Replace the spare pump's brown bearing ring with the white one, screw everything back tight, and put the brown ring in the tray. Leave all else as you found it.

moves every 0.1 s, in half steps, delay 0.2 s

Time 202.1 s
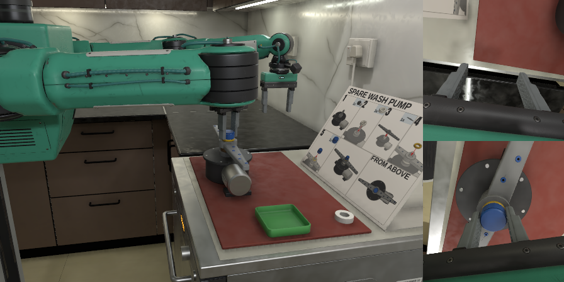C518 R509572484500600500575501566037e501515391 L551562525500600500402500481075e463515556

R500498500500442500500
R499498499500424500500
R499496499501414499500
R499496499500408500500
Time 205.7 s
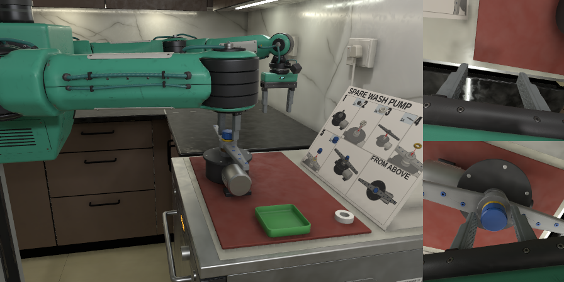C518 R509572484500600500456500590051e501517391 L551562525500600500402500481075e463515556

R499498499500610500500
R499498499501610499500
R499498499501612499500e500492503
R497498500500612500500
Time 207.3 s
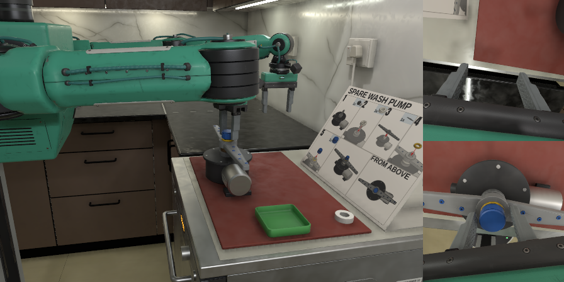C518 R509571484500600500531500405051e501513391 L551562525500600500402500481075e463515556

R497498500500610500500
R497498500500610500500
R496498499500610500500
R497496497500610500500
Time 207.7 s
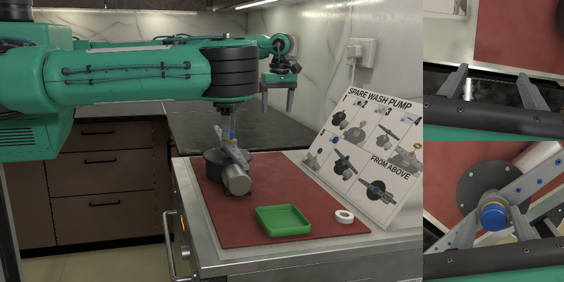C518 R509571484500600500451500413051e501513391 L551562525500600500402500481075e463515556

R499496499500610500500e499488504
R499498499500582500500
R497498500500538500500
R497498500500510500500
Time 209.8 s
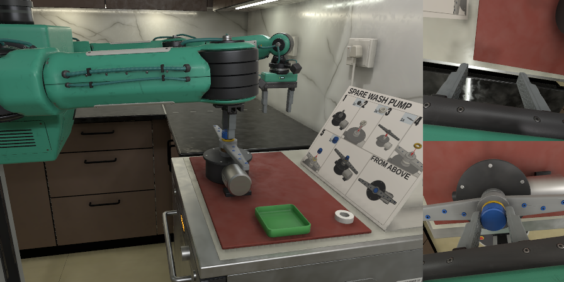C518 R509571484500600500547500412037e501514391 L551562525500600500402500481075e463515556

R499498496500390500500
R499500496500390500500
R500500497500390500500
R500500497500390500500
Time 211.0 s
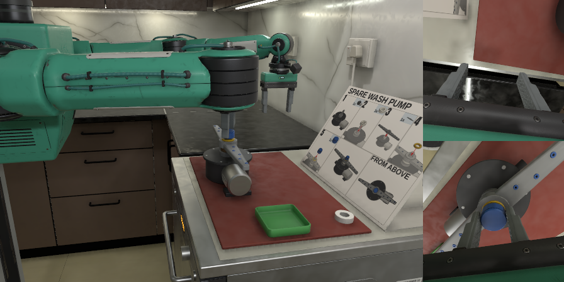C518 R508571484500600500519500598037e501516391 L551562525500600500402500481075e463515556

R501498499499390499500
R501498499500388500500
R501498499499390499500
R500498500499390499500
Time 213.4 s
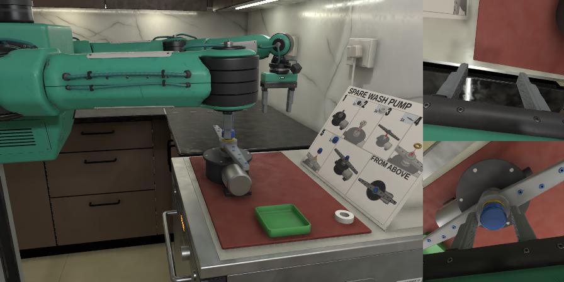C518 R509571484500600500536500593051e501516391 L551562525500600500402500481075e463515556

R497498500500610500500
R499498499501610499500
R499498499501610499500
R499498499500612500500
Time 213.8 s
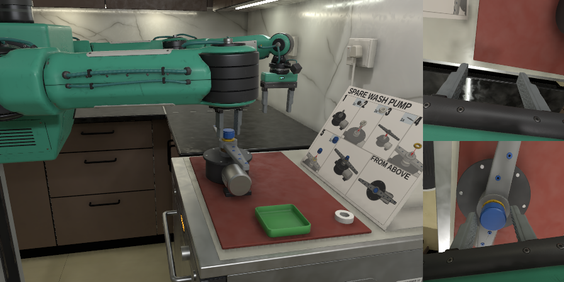C518 R509570484499600500593501538051e501515391 L551562525500600500402500481075e463515556

R497498500500610500500
R497498500500610500500
R499498499500610500500
R499498499500612500500e500492506
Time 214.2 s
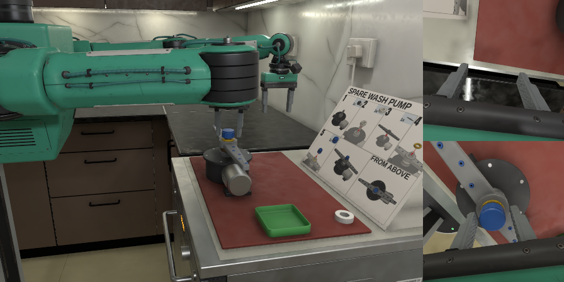C518 R509571484500600500591500458051e501514391 L551562525500600500402500481075e463515556

R499498499500612500500
R497498500500610500500
R496500499500610500500
R496498499500610500500
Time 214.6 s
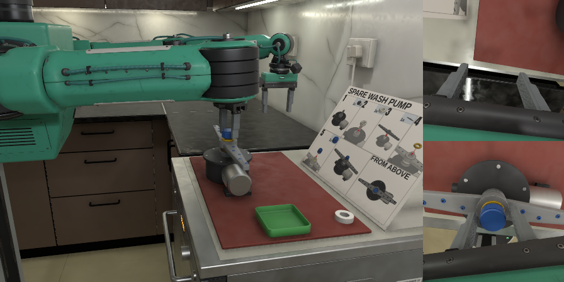C518 R509570484500600500531500405051e501513391 L551562525500600500402500481075e463515556

R497498500500610500500
R497498500500610500500
R497498500500610500500
R499498499500610500500e499488504
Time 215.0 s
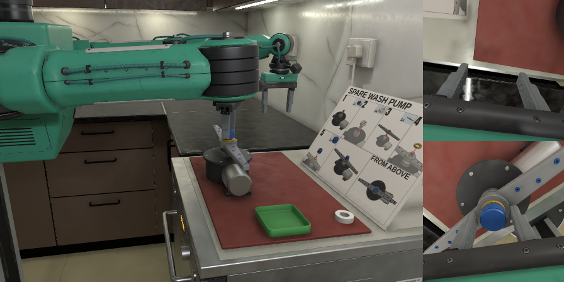C518 R509571484500600500452500412051e501512391 L551562525500600500402500481075e463515556

R499498499500600500500
R499496499500562500500
hold
hold
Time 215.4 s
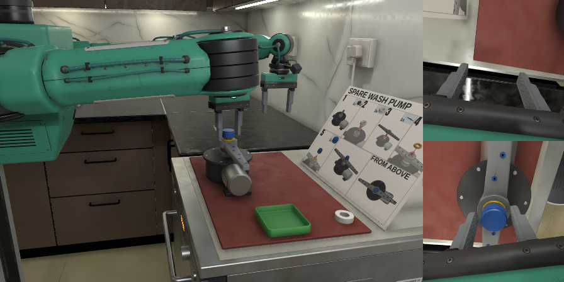C518 R509571484500600500405500469051e501510391 L551562525500600500402500481075e463515556

R499500499500500500460
R497500500500500500460
R497498500500500500460
R499498499500500500490
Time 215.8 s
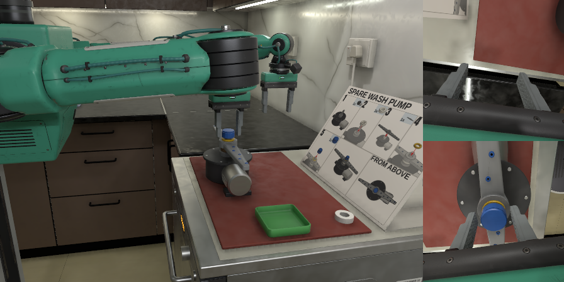C518 R509571484500600500404500473039e501510391 L551562525500600500402500481075e463515556

R499498499500488500490
R497498500500450500490
R497496500500410500500
R497496500500392500500
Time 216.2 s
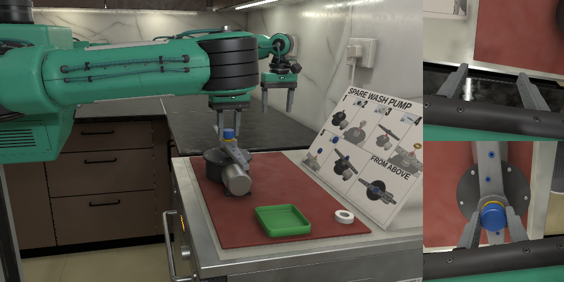C518 R509571484500600500406500465037e501510391 L551562525500600500402500481075e463515556

R497496500500390500500
R499496499500390500500
R499496499500390500500
R497496497500390500500
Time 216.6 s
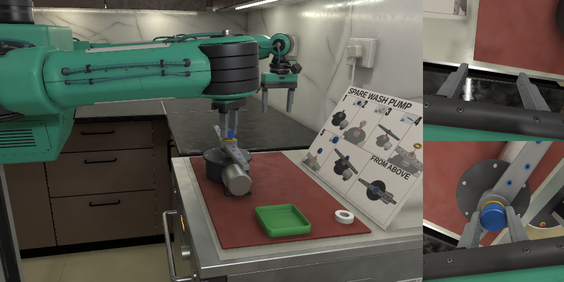C518 R509570484500600500458500409037e501512391 L551562525500600500402500481075e463515556

R497496497500390500500
R497496497500388500500
R497496497500388500500 L497498497
R497496497500390500500e500498503
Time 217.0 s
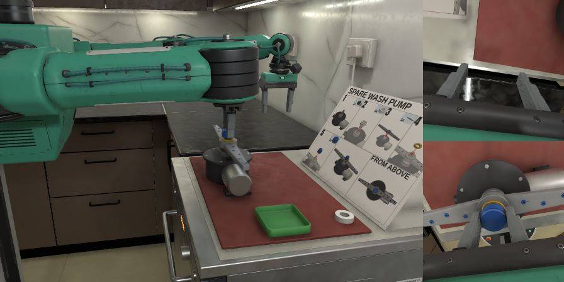C518 R509570484500600500538500407037e501514391 L551562525500600500402500481075e463515556

R497496497500390500500
R497496497500390500500
R499496496500388500500
R499496496500388500500
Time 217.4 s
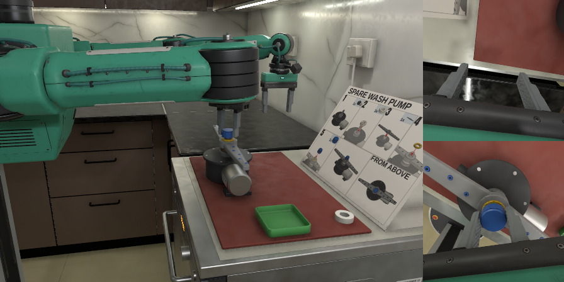C518 R509570484500600500593500464037e501514391 L551562525500600500402500481075e463515556

R499496496500390500500
R499496496500390500500
R501496496500390500500
R501496496500390500500
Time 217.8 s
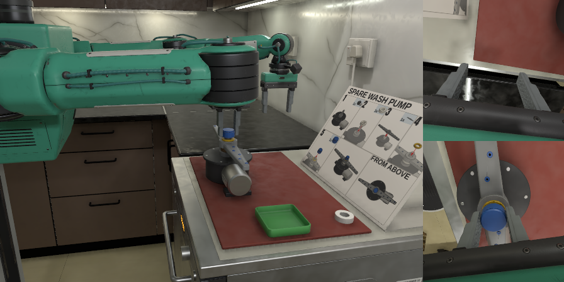C518 R509570484500600500590500544037e501515391 L551562525500600500402500481075e463515556

R501496496500390500500
R501496496500390500500
R500496497500390500500
R501496499500390500500e500498503
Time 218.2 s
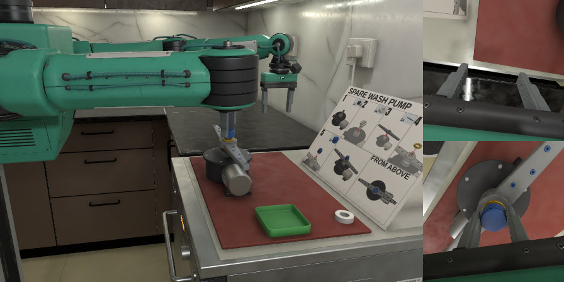C518 R508570484500600500529500596037e501516391 L551562525500600500402500481075e463515556

R501496499500390500500
R501496499499388499500
R501496499501390499500
R501496499501390499500
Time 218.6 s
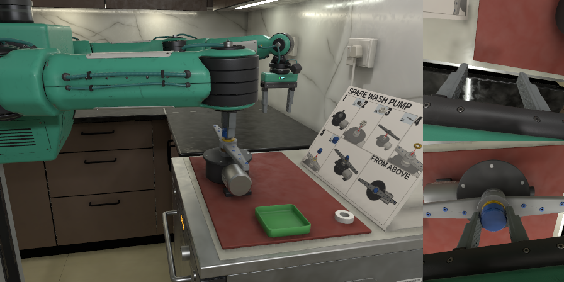C518 R508570484500600500450500586037e501516391 L551562525500600500402500481075e463515556

R501498499499400499500
R500498500500440500500
hold
hold
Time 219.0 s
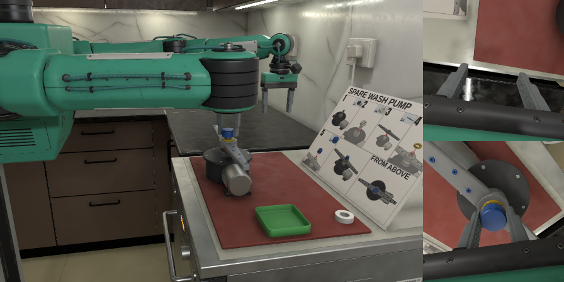C518 R508570484500600500404500529037e501517391 L551562525500600500402500481075e463515556

R500498500501500499514
R500498500501500499513
hold
hold
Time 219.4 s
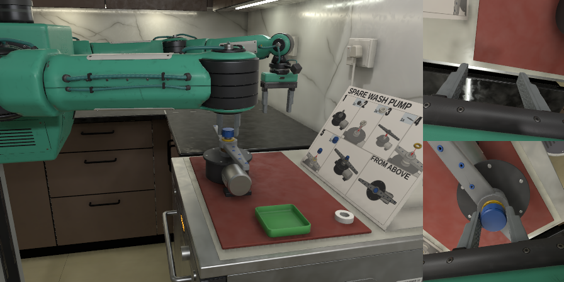C518 R509570484500600500403500526049e501517391 L551562525500600500402500481075e463515556

hold
R497498497500528500500
R499498499500572500500
R497498500500602500500
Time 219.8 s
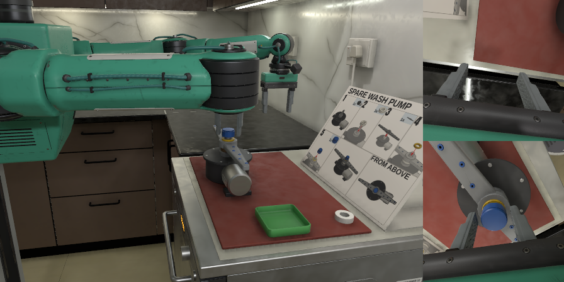C518 R509570484500600500406500533050e501517391 L551562525500600500402500481075e463515556

R497498500500610500500
R497498500500610500500e500492506
R499498499500612500500
R497498500500612500500
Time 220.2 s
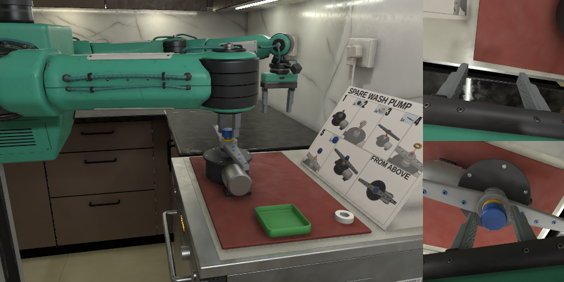C518 R509570484500600500456500590050e501516391 L551562525500600500402500481075e463515556

R497498500500612500500
R497498500500610500500
R499498499500610500500
R499498499500610500500
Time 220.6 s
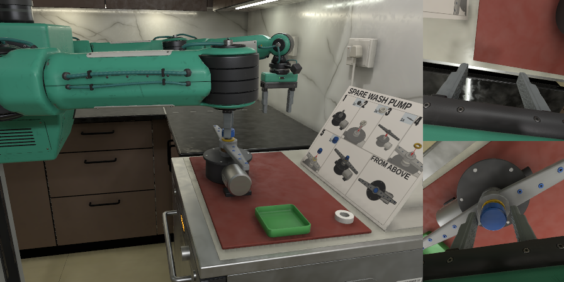C518 R509570484500600500537500593050e501515391 L551562525500600500402500481075e463515556

R497498500501612499500
R497498500501610499500
R499498499500610500500
R499498499500610500500e500492506
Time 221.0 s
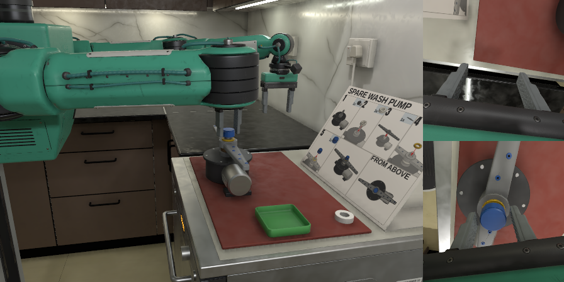C518 R509570484500600500593500537050e501515391 L551562525500600500402500481075e463515556

R499498499500612500500
R499498499500612500500
R499498499500610500500
R497498500500610500500
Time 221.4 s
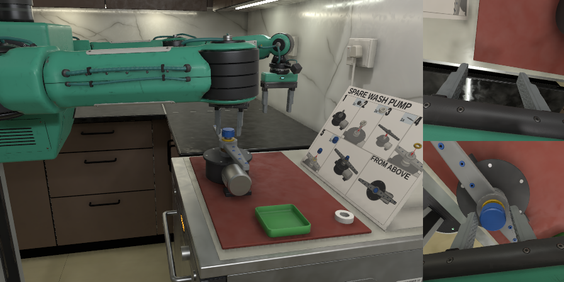C518 R509570484500600500590500457050e501514391 L551562525500600500402500481075e463515556

R497498500500610500500
R496498499500612500500
R497498497500610500500
R499498499499610499500e499490501
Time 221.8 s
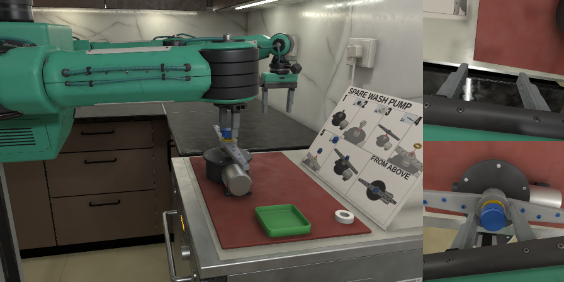C518 R509570484500600500530500405050e501513391 L551562525500600500402500481075e463515556

R499498499499612499500
R497498500500610500500
R497498500500610500500
R499500499500610500500
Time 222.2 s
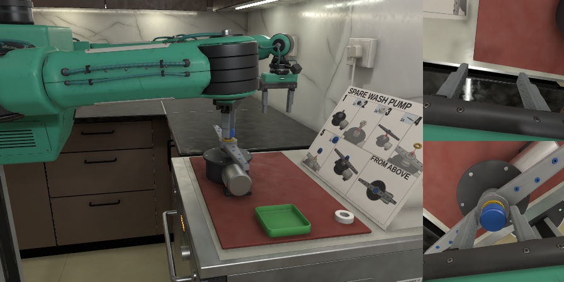C518 R509570484500600500451500413050e501511391 L551562525500600500402500481075e463515556

R499498499500610500500
R499498499500582500500
R499498499500538500500
R499498499500510500500
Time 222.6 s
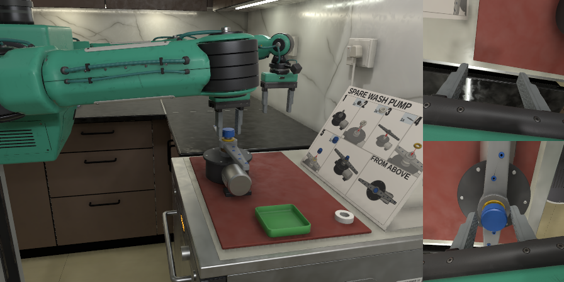C518 R509570484500600500405500469050e501510391 L551562525500600500402500481075e463515556

R499498499500502500460
R497498500500500500460
R497498500500498500460
hold
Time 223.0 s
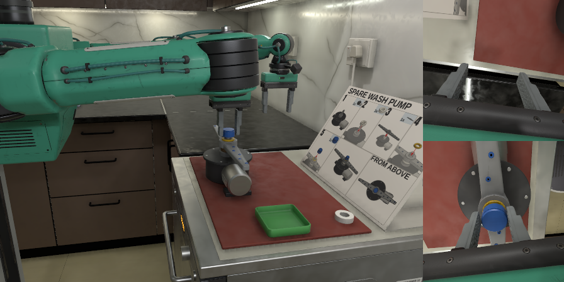C518 R509570484500600500403500474037e501510391 L551562525500600500402500481075e463515556

hold
R500498500501472499500
R499498499500428500500
R497498500500398500500
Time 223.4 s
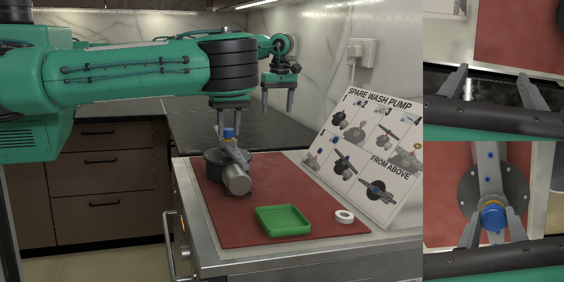C518 R509570484500600500406500466037e501511391 L551562525500600500402500481075e463515556

R497498500501388499500
R497498500500390500500
R497498500500388500500e501506504
R496498499500388500500
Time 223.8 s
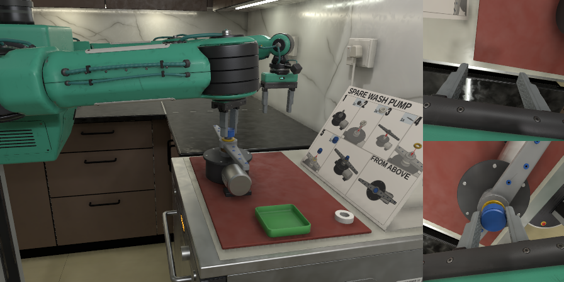C518 R509570484500600500457500410037e501512391 L551562525500600500402500481075e463515556

R496498499500390500500
R494498497500390500500
R494498497500390500500
R494498497500390500500
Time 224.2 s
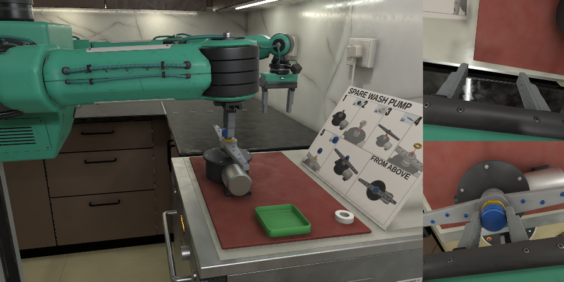C518 R509570484500600500537500407037e501513391 L551562525500600500402500481075e463515556

R496498496500390500500
R496498496500388500500
R497498494500388500500
R499498496499390501500
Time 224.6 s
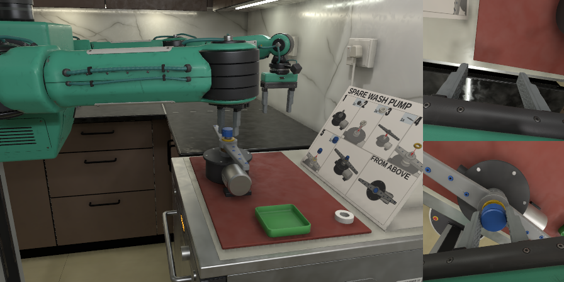C518 R509569484501600500593499464037e501514391 L551562525500600500402500481075e463515556

R499498496499390501500
R499498496500390500500
R499498496499390501500
R501498496499390501500
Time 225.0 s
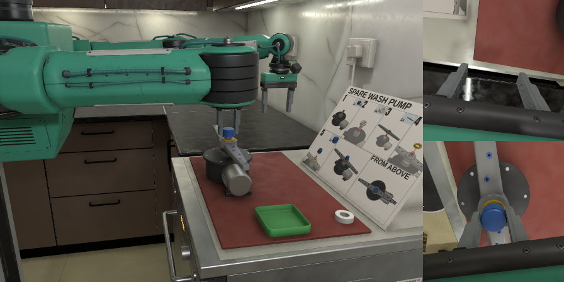C518 R508569484500600500590499543037e501515391 L551562525500600500402500481075e463515556

R501498496500390500500
R501498496500390500500
R500498497499388499500e500498506
R501496499499390499500
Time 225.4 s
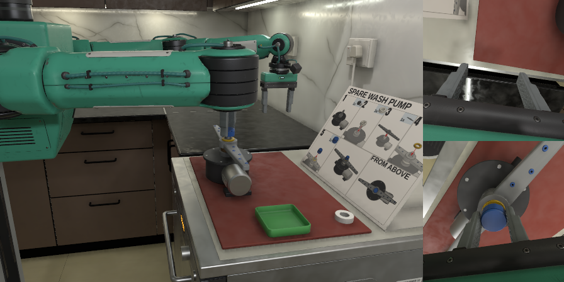C518 R508569484500600501530499595037e501516391 L551562525500600500402500481075e463515556

R501496499499390499500
R501496499499390499500
R501496499499388499500
R501494499499388499500
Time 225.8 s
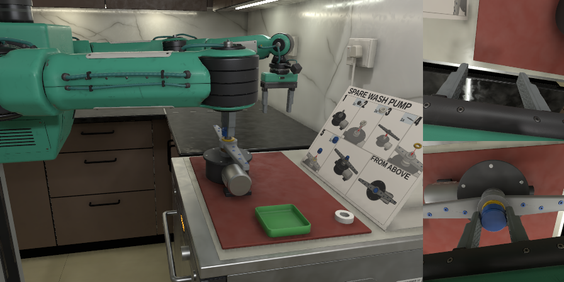C518 R508569484500600500451499587037e501516391 L551562525500600500402500481075e463515556

R501494499499392499500
R500496500500418500500
R500498500501462499500
hold
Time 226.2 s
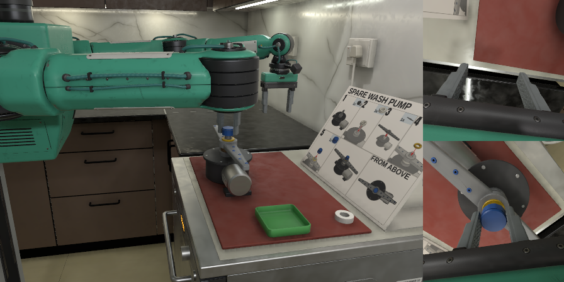C518 R508569484499600500405500531037e501517391 L551562525500600500402500481075e463515556

hold
R499482499
R498466490
R498468459500504500500
